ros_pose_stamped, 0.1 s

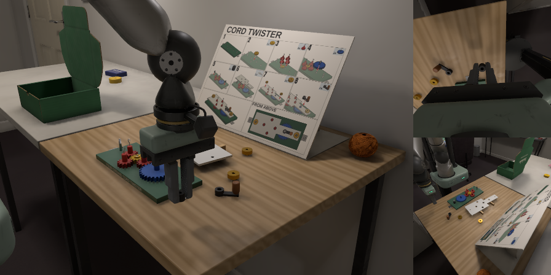R 361 -276 61, 0 0 -100, -100 6 0, 15. Camera 49 -727 383, 59 72 -38, 77 -64 -2
pose: {position: {x: 0.3607, y: -0.2761, z: 0.0606}, orientation: {x: -0.685, y: 0.728, z: 0.002, w: 0.000}}
gripper: {position: 0.0148}

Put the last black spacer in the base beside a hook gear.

pose: {position: {x: 0.3659, y: -0.2433, z: 0.0636}, orientation: {x: -0.643, y: 0.766, z: 0.002, w: 0.000}}
gripper: {position: 0.0005}
